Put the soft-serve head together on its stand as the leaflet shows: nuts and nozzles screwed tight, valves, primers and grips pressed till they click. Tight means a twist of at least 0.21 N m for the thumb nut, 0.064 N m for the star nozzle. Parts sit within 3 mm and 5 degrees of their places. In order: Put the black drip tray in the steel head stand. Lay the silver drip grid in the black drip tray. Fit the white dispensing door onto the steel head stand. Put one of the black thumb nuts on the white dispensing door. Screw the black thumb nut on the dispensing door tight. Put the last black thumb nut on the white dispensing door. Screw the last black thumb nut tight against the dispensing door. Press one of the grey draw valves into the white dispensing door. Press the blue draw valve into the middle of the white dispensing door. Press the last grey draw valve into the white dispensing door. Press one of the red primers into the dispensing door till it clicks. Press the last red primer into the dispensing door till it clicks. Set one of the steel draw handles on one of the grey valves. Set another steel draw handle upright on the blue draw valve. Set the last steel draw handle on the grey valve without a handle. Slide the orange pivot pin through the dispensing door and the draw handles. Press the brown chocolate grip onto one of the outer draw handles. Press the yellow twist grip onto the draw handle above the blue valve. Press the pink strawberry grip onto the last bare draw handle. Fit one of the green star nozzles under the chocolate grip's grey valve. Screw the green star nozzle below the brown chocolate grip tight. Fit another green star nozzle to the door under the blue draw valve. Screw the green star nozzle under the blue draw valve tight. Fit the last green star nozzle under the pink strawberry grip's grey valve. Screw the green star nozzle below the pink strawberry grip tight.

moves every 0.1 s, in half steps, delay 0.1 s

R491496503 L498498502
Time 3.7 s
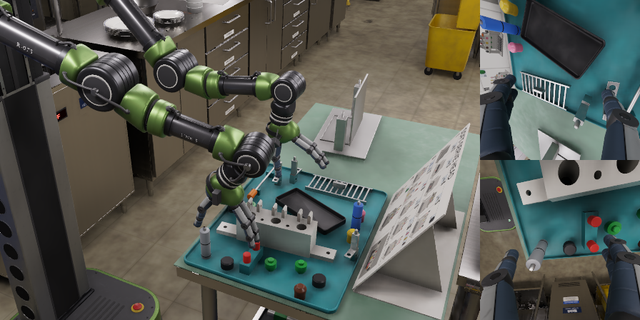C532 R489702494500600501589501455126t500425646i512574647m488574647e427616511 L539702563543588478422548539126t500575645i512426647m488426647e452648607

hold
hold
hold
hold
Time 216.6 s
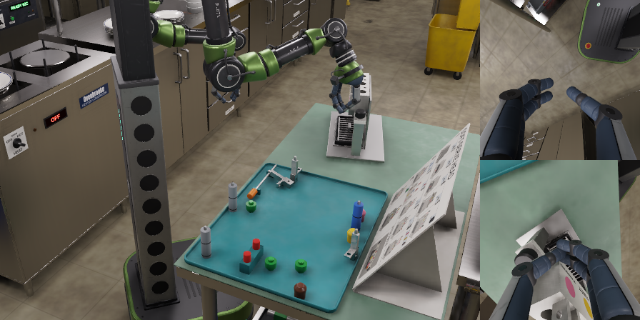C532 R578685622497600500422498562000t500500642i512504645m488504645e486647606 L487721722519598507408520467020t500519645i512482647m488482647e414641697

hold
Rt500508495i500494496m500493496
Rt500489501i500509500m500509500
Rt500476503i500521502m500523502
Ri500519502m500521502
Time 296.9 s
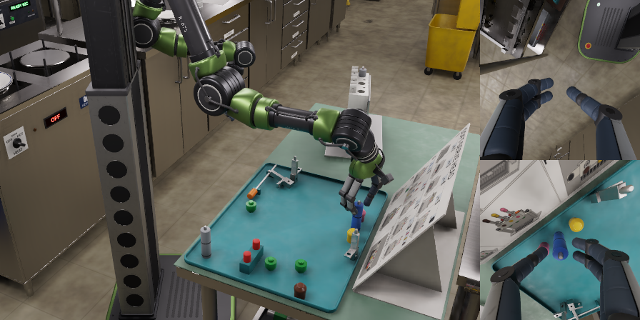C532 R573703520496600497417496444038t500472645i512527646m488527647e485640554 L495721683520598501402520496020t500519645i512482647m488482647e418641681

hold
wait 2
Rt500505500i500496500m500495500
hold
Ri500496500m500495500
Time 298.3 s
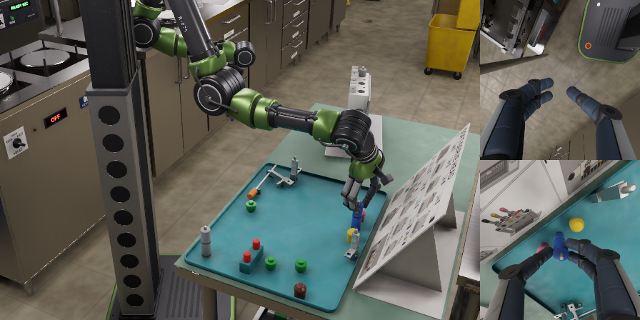C532 R573703520497600497417496444019t500481646i512516646m488517647e485640554 L495721683520598501402520496020t500519645i512482647m488482647e418641681

Ri500496501
R498494502i500496500
R498486502t500504499i500498499m500498500
R498472502t500510497i500495497m500494498
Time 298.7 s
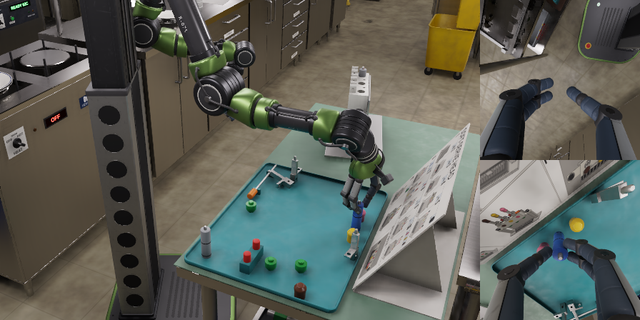C532 R573703520497600497417496444018t500480646i512513647m488517646e485640554 L495721683520598501402520496020t500519645i512482647m488482647e418641681

R498454502t500511496i500495497m500493498
R496454501t500511496i500492497m500491497
R496468501t500512495i500490496m500490496
Rt500512495m500489496
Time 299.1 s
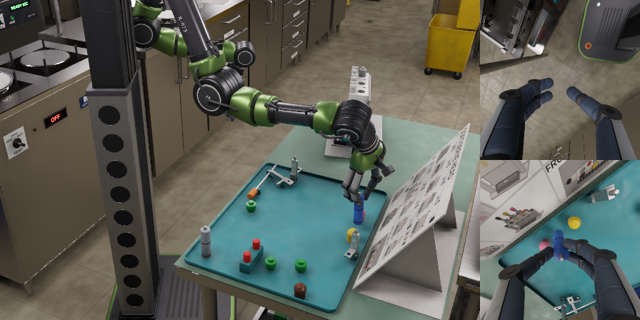C532 R573696520497600497417496444015t500483645i512513646m488516646e485641554 L495721683520598501402520496020t500519645i512482647m488482647e418641681

Rt500513495i500489496m500488496
hold
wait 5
R501480514500498500500
R507462532500496500500
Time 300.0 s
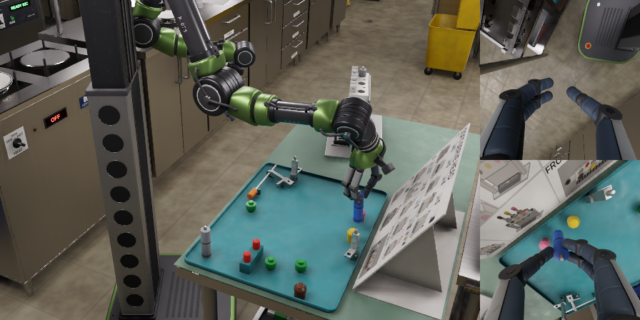C532 R573696520497600497417496444014t500483644i512512646m488516646e484641554 L495721683520598501402520496020t500519645i512482647m488482647e418641681

R512446559500490500500
R516438580500484500500
R517434599500478502500
R517434609500474502500
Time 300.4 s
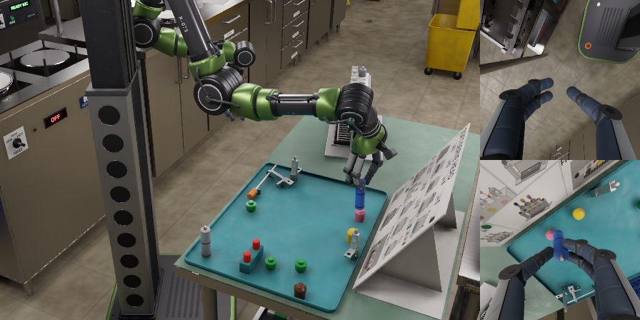C532 R575688528497600497420496440014t500483644i512512646m488516646e485641556 L495721683520598501402520496020t500519645i512482647m488482647e418641681

R518436615500472502500i500489495m500487495
R519436619500470500500
R521440622502470500500
R521444624502468500500t500512496i500490496m500488496
